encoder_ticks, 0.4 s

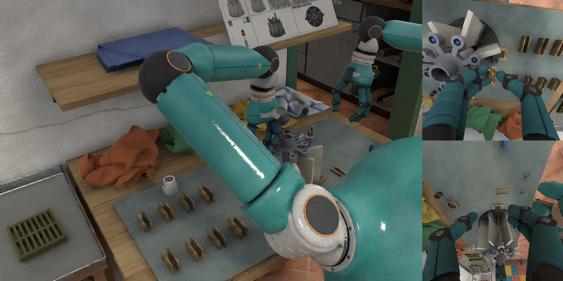R joints 102 94 -52 117 119 -90 -128, 428 -252 193, 0 26 -97, -100 0 0, 53, tips 0 -36 145, 12 35 146, -12 35 146. L joints 157 57 -107 113 -54 73 168, 410 65 196, 0 0 -100, -4 100 0, 8, tips 0 15 146, 12 -13 147, -12 -8 147. Torso joints 380. Base. Camera -257 574 753, 74 -41 -53, -51 -86 -6
3209,3122,1452,3374,3397,1029,590,53,0,-36,145,12,35,146,-12,35,146,3831,2701,832,3338,1435,2884,3954,8,0,15,146,12,-13,147,-12,-8,147,380,0,0,2048

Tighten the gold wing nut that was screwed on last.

3209,3122,1452,3374,3397,1029,590,54,0,-36,145,12,36,146,-12,35,146,3831,2701,831,3338,1435,2884,3954,0,0,5,142,12,-4,144,-12,-1,144,380,0,0,2048
